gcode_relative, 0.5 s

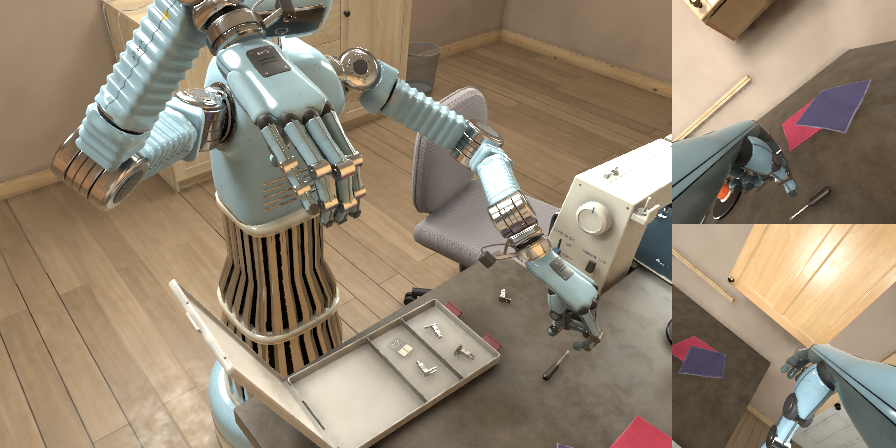R 540 -258 546, 0 0 -100, 100 0 0, 108, tips 16 23 126, 25 155 127, 7 155 127, -11 156 122, -28 156 103. L 682 200 102, 0 0 -100, -99 -12 0, 10, tips 17 -65 127, 16 -112 128, 7 -70 81, -9 -63 72, -20 -61 63. Camera 983 -565 891, -63 49 -60, 61 79 0

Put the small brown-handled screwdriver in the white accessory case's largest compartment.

T2 G91 G1 X2.1 Y-3.4 Z-67.5 A0.0 B0.0 C0.0 S7.9
